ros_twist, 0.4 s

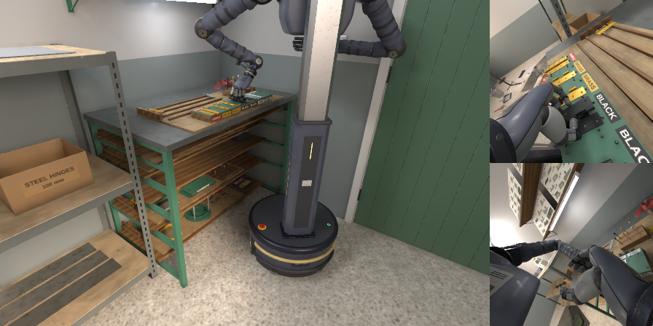R 235 -7 1221, -75 66 9, 66 75 -1, 45, tips 15 17 124, 21 77 125, 4 77 125, -12 78 122, -27 80 109. L 190 328 922, 11 13 -99, 76 -65 -1, 17, tips 17 -25 107, 18 -68 109, 6 -45 63, -10 -42 56, -22 -42 51. Base. Camera -1298 386 1314, 88 -6 -46, -6 -100 1

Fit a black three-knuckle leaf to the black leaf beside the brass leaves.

right_twist: {linear: {x: 0.000, y: 0.000, z: 0.000}, angular: {x: 0.00, y: 0.00, z: 0.00}}
right_gripper: {position: 0.045}
right_thumb: {thumb_x: 0.000, thumb_y: 0.000, thumb_z: 0.000}
right_index: {index_x: 0.000, index_y: 0.000, index_z: 0.000}
right_middle: {middle_x: 0.000, middle_y: 0.000, middle_z: 0.000}
right_ring: {ring_x: 0.000, ring_y: 0.000, ring_z: 0.000}
right_little: {little_x: 0.000, little_y: 0.000, little_z: 0.000}
left_twist: {linear: {x: -0.002, y: 0.000, z: -0.005}, angular: {x: 0.05, y: -0.02, z: 0.00}}
left_gripper: {position: 0.002}
left_thumb: {thumb_x: 0.000, thumb_y: 0.000, thumb_z: 0.000}
left_index: {index_x: 0.000, index_y: 0.000, index_z: 0.000}
left_middle: {middle_x: 0.000, middle_y: 0.000, middle_z: 0.000}
left_ring: {ring_x: 0.000, ring_y: 0.000, ring_z: 0.000}
left_little: {little_x: 0.000, little_y: 0.000, little_z: 0.000}
cmd_vel: {linear: {x: 0.000, y: 0.000}, angular: {z: 0.000}}
